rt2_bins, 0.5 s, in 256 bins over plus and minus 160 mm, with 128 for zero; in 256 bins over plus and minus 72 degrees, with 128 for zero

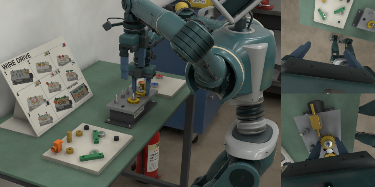R 417 -57 73, 0 0 -100, -100 -8 0, 47. L 286 303 320, 0 0 -100, 0 -100 0, 110. Base. Camera -234 1415 791, 37 -83 -41, -91 -42 3

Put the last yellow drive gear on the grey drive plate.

0 128 128 124 128 128 128 112 128 128 128 128 128 128 0 128 128 128
